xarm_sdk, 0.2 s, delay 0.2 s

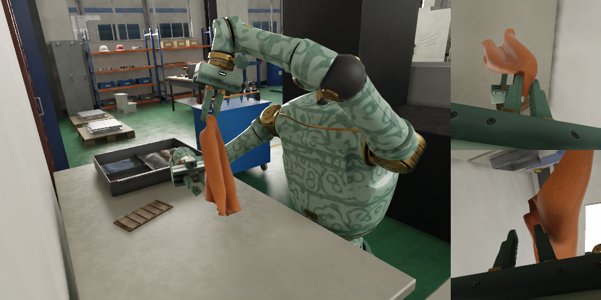R 567 -16 228, 20 98 -1, -98 20 0, 27. L 534 4 413, 40 9 -91, 90 -22 37, 13. Base. Camera 868 639 570, -48 -82 -32, -85 53 -7
right.set_servo_cartesian([567.2, -16.0, 227.7, -163.0, 89.2, -84.5])
right.set_gripper_position(207)
left.set_servo_cartesian([533.9, 3.7, 412.8, 157.7, -9.5, 80.4])
left.set_gripper_position(102)
base.move(0.0, 0.0, 0.0)

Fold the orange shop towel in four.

right.set_servo_cartesian([569.8, 3.2, 226.7, -163.1, 89.2, -84.6])
left.set_gripper_position(33)
base.move(0.0, 0.2, 0.0)
